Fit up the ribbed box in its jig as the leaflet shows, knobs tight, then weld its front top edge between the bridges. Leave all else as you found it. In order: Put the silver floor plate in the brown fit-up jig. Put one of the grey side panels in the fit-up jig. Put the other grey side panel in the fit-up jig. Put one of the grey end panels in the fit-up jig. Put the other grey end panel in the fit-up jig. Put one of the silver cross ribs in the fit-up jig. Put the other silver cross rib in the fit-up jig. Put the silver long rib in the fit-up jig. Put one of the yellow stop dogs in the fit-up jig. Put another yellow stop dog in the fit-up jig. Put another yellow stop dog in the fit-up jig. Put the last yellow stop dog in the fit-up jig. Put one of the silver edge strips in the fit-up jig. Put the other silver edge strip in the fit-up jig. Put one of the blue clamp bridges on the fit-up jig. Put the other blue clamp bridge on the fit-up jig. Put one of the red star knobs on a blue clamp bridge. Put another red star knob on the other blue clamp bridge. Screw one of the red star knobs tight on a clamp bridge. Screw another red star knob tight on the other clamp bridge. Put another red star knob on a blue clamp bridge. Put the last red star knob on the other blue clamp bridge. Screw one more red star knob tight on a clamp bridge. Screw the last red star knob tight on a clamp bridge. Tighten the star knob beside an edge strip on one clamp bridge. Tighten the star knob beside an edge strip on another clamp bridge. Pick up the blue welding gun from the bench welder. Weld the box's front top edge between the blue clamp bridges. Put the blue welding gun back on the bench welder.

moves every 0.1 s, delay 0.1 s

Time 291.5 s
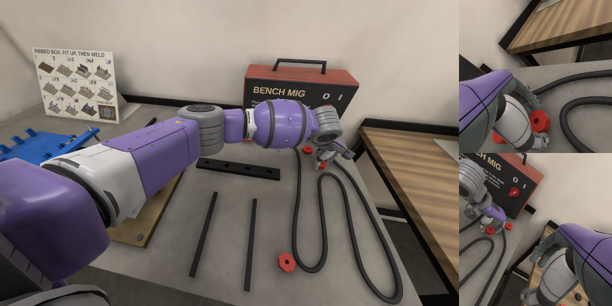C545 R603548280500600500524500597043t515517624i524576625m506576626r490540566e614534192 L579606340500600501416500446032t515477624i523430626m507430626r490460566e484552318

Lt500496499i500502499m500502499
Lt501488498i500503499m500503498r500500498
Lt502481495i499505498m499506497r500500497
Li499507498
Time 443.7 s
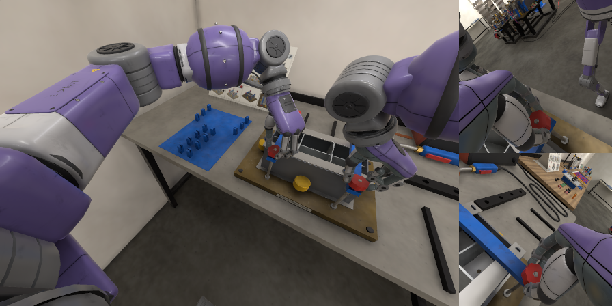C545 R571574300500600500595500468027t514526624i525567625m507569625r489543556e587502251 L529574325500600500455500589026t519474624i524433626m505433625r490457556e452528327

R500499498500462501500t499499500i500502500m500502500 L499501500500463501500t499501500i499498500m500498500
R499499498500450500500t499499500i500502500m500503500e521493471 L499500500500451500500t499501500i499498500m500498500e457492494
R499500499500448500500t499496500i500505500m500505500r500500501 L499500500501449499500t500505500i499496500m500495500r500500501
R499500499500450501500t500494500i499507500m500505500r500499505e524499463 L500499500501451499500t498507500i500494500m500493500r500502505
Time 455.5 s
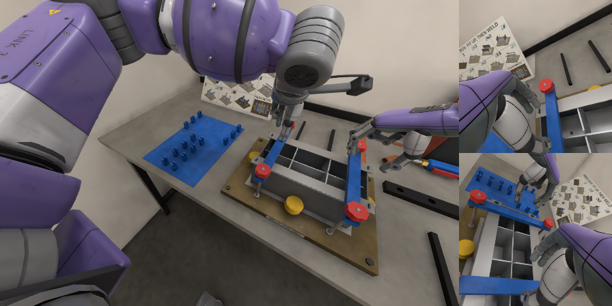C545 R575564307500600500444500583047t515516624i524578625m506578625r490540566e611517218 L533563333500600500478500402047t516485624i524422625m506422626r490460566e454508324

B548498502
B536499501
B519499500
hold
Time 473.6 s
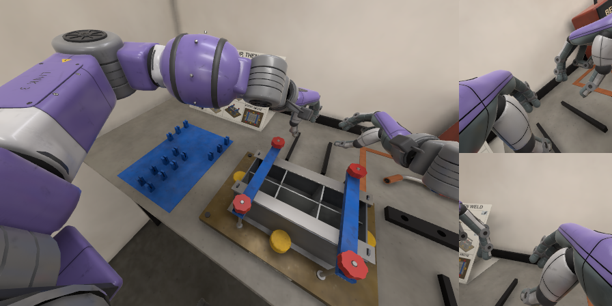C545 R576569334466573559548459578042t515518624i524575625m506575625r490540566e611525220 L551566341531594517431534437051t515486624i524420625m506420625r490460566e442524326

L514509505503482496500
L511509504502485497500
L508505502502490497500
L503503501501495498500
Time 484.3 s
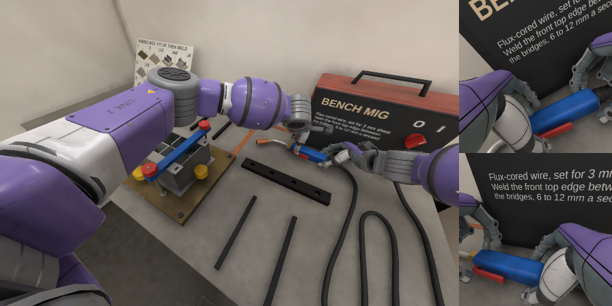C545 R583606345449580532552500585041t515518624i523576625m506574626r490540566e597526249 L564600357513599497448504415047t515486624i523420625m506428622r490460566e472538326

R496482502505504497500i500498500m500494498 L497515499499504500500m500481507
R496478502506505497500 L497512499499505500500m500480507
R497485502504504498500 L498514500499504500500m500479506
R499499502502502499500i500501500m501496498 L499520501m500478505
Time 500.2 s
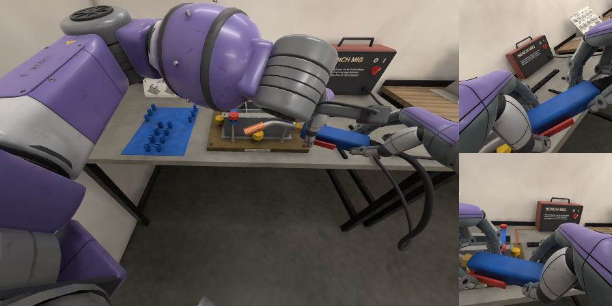C545 R566555311467581548547469583027t516526624i524568625m507569625r490543556e611508206 L546556321533593516453531417040t515483624i523427625m506428625r490457556e450518326

R492490508511499489500e499507513 L493496509510500488500
R491490508511499488500e499505514 L493497509511500488500
R492491507511500489500e498504514 L493497509511500489500t499486498
R491491507511500489500e498504515 L493497509511499489500
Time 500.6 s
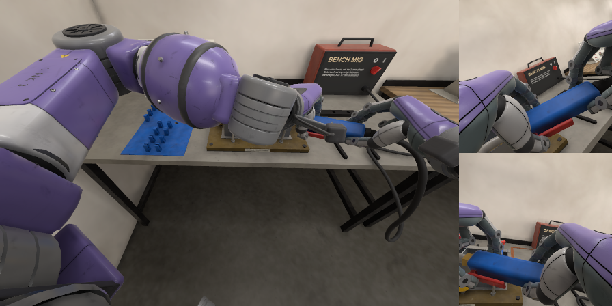C545 R563551316480577561539450577028t516525624i524568625m507569625r490543556e611511211 L544554326549582530461551424040t514482624i523427625m507427625r490457556e443523326

R491492507510500489500e498504515 L494498509510499489500
R490492506511500488500e498505516 L493498509511500488500
R490493506511499488500e497507516 L493499508511500488500
R490493506511499489500e496506516 L493499508511500488500t500487498m500504499
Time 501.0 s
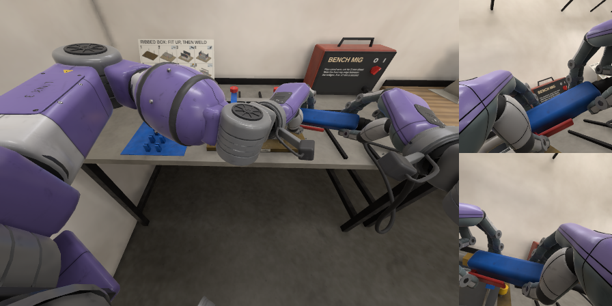C545 R561548319492569572529433568028t516525624i524568625m507568625r490543556e610514217 L542552330560568542471568432040t514482624i523427625m507427625r490457556e438529326

R490493505511500489500e496506517 L493499508511500488500
R489494504511500489500e496506517 L493499507511500488500
R489494504511500489500e494506518 L493499507511500488500
R489497504511499489500e494508517 L493502507511499488500
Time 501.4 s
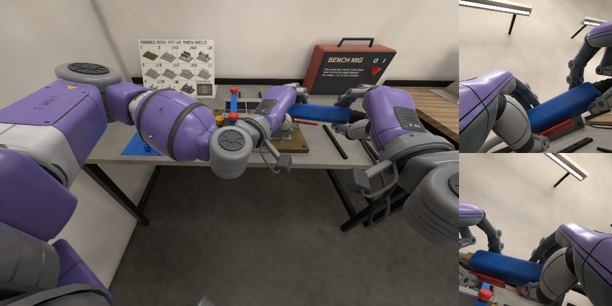C545 R557546322502557582516419556028t517525624i524567625m507568625r490543556e609517224 L539551334570549551484581444040t514482624i523427625m507426625r490457556e433537324

R488495504511499488500e494507517 L493500507511499488500
R488496503511499488500e494508517 L493501507511500488500
R488496503511500489500e494507518 L493501507511500488500
R487499502511500489500e493509518 L492503507511499488500t502487498m499505499e500511499
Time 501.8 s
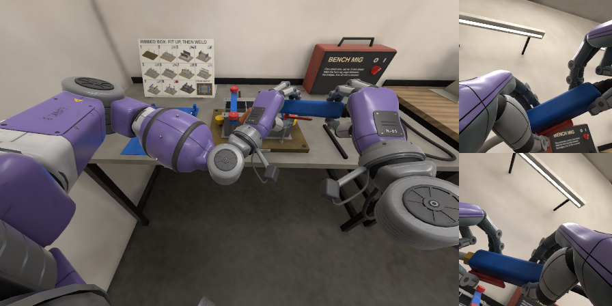C545 R553544324510543590501410543028t517524624i524567625m507567625r490543556e607520230 L537551337576528558499590457040t513482624i524427625m507426625r490457556e431542323

R487498502511499489500e493508517 L493502506511499488500e503512499
R488498502511499489500e492508515 L493501506511499488500
R488500502511499489500e492508515 L493503506511500488500
R487499501511499489500e490507516 L493502506511500488500
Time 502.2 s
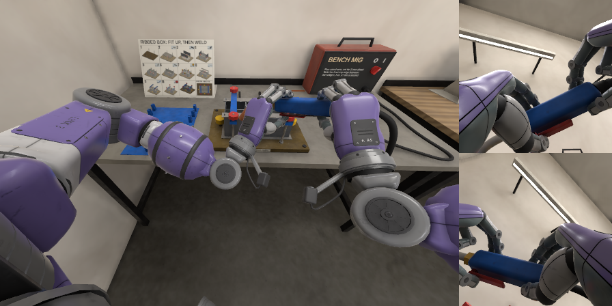C545 R549544326515527595485405529028t517524624i524567625m507567625r490543556e604523237 L533551339579506561515595472040t513482624i524427625m506426625r490457556e431548322

R487500501511500489500t506538484i498482494e490508516 L493502506511499488500
R487501501511500489500e492509514 L493503505510499488500t503487498
R487502500511499488500e490510514 L493503505510499488500
R487502500511499488500e492513511 L493503505511500488500
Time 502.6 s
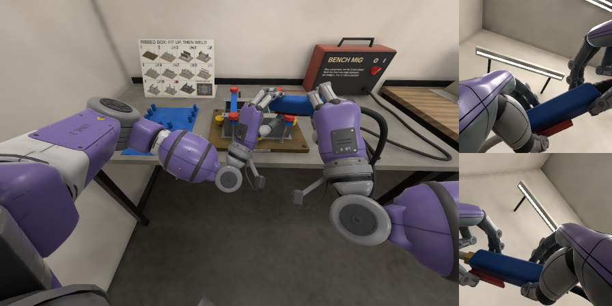C545 R545544327517509598469406514027t518524624i524567625m507567625r490543556e601526242 L530551341578484561531594486040t513481624i524427625m506426625r490457556e434552322

R487501500511499489500e494517508 L494502505511500488500e512515497
R489503501510499491500 L494503505509499489500e510517496
R491502500508499493500 L496501504507499492500t504487498i499505500e508514497
R494500499 L498500502504499495500
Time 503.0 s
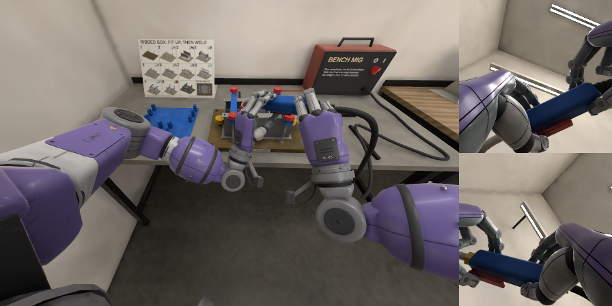C545 R540545328516492598454411500027t518524624i524567625m507567625r490543556e599532246 L527553343573463557545589500040t514481624i524426625m506426625r490457556e438558321

R496499499t504538484
R498498499500500500500
hold
hold
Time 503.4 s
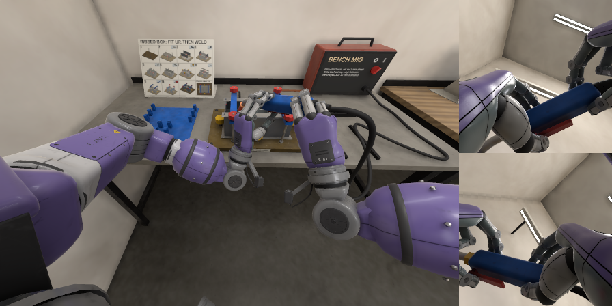C545 R539545328516488598451413497027t517524624i524567625m507567625r490543556e598532247 L526553343571458556549587504040t514481624i523426626m506426626r490457556e439560320

R498501501500500499500 L501501503499501498500
R497504504500501497500 L501505505499501497500e505509497
R497506505500501496500 L502508506499501496500e506513495
R497507505500501497500e499509501 L502509506499501496500e507513495
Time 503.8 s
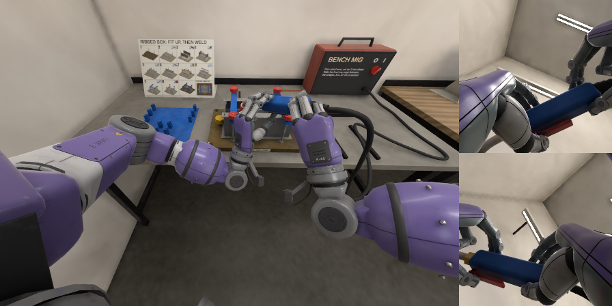C545 R539546329517488598449414498027t517524624i524567625m507567625r490543556e598532247 L526554345571457556551586503040t514481624i523426626m506426626r490457556e440562320

R498506504499501497500e500512499 L502508506499502496500t505488498i500505499e507512496
R498506504499501497500e500511499 L502508505499502497500e506511496
R498503502 L502504503500501498500
L501501501
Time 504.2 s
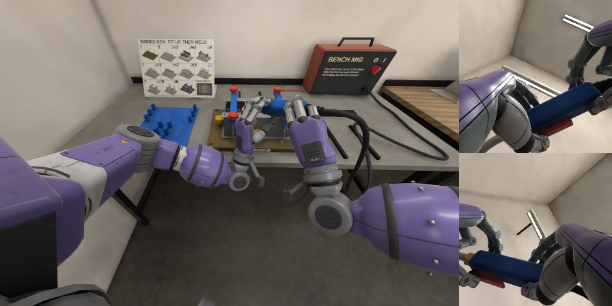C545 R538549331518488598445417500027t517524624i524567625m507567625r490543556e597536247 L526558347570454555555584501040t514481624i523426626m506426626r490457556e442567318

hold
hold
R498499499 L500499499
R498500498 Le498504497
L500499499
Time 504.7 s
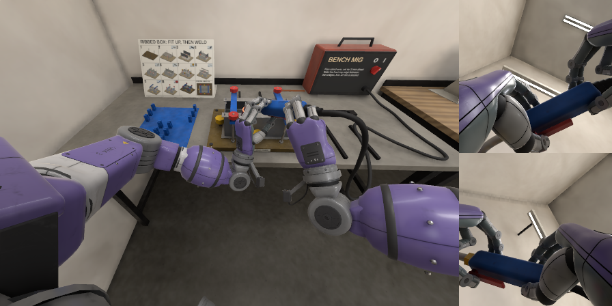C545 R538549331518488598445417500027t517524624i524567625m507567625r490543556e597536247 L526558347570453554555583501040t514481624i523426626m506426626r490457556e443567318

L500499499
R498499499t503538485m498485494
hold
Lt505484497i499507499m500508498
Lt506472493i499513497m500513496r500501501
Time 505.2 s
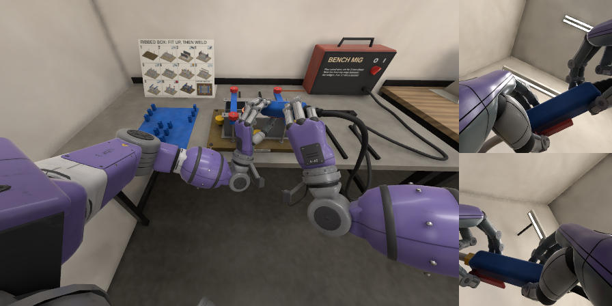C545 R538550331518488598445417500027t516524624i524567625m505567625r490543556e597537247 L526558347570453554555583501040t515481624i523427626m506426626r490457556e442569317

Lt507462487i498519495m499518493
Lt507462486
Lt506461486i498519495m499519493r500499499
Lt506462486
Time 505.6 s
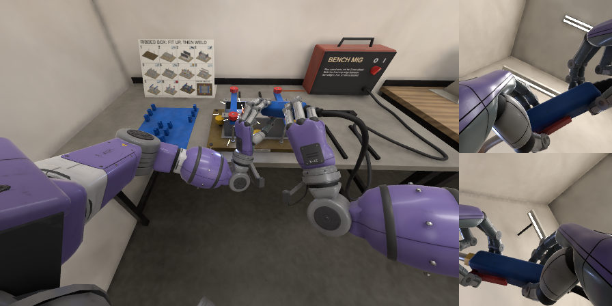C545 R538550331517488598445417500028t516524624i524567625m505567625r490543556e597537247 L526558347570453554555583501037t516480624i523428625m506427625r490458557e442569317

hold
L501499500499500499500
hold
hold
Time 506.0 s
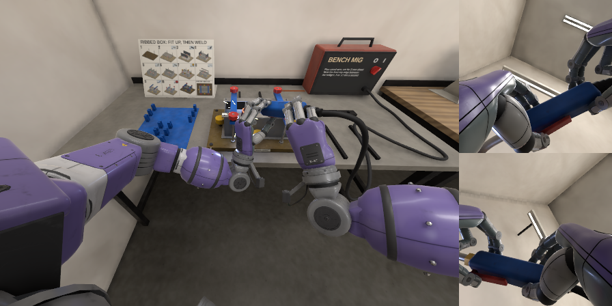C545 R538550331517488598445417500028t516524624i524567625m505567625r490543556e597537247 L526558347569453555555583501037t516479624i523428625m506427625r490457556e442569317

hold
R500499499 L501499500
R501499499 L502499500
R502499499 L503499500500500500500
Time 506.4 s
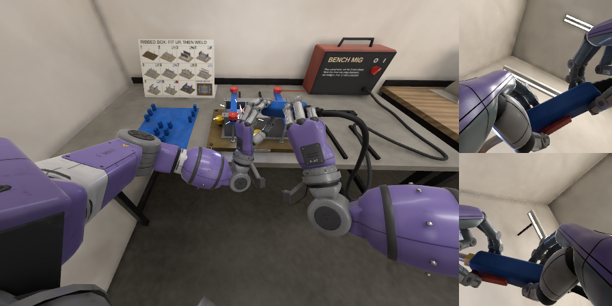C545 R538550331517488598445417500028t516524624i524567625m505567625r490543556e597537247 L527558347569453555556583501037t515479624i523428625m506427625r490457556e443569317

L503499500
R501499499
R501499499 L502499500
R501499499 L503499500
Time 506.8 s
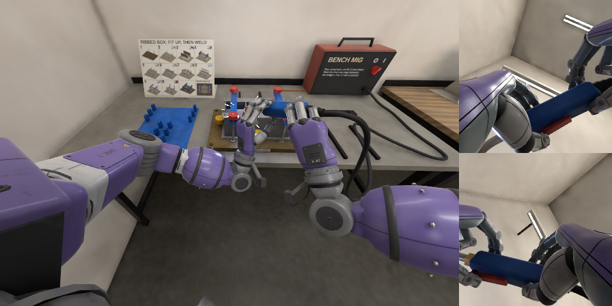C545 R539550331517488598445417500028t516524624i524567625m505567625r490543556e598536247 L527558347569453555555583501037t516479624i523428625m506427625r490457556e443569317

R502499499 L503499500
Rt504539484i498483495 L503499499
R501499499 L503499499
R501499499 L503499500
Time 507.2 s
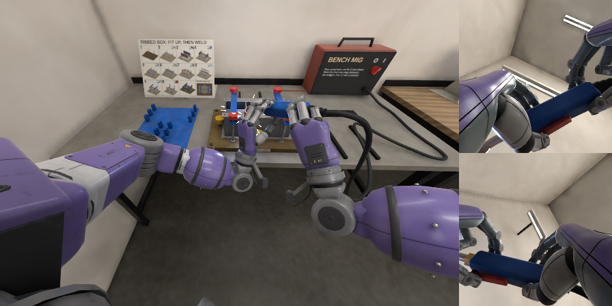C545 R540550331517488598445417500028t516524624i524567625m505567625r490543556e598536246 L528558346569453555555583501037t515479624i523428625m506427625r490457556e444569317

R502499499 L503499500
R502499499
L502499500
R500499499
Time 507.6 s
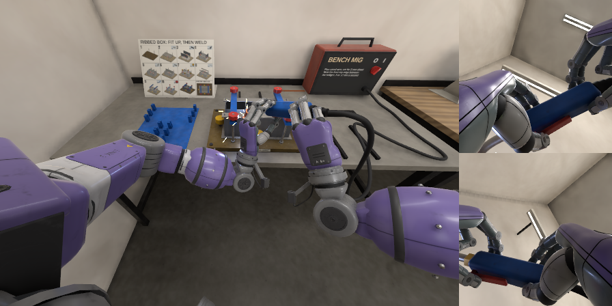C545 R541550330517488598445417500028t516524624i524567625m505567625r490543556e599536246 L529558346569453555555583501037t516479624i523428625m506427625r490457556e445569317

L501499500
hold
Lt504462486m499519494
hold
R500499499 L501499500
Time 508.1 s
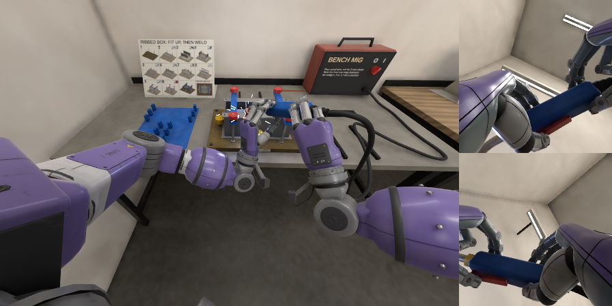C545 R541550330517488598445417500028t516524624i524567625m505567625r490543556e599536245 L530558346569453555555583501037t516479624i523427625m506427625r490457556e445569317

R501499499 L502499500
R502499499 L503499500
R502499500 L503499500
R502498500 L503499500
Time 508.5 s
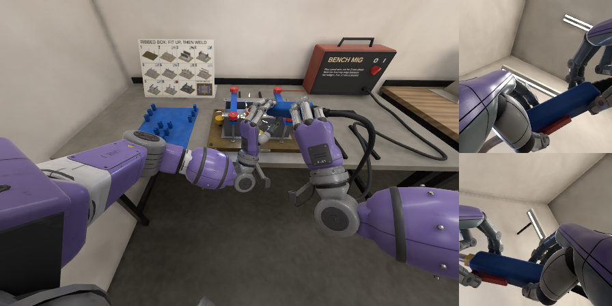C545 R542550330517488598445417500028t516524624i524567625m505567625r490543556e599536245 L530558346569453555555583501037t515479624i523427625m506427625r490457556e446570317

R502498499 L503499500
hold
R501499499 L502499500
R501499499 L502499500
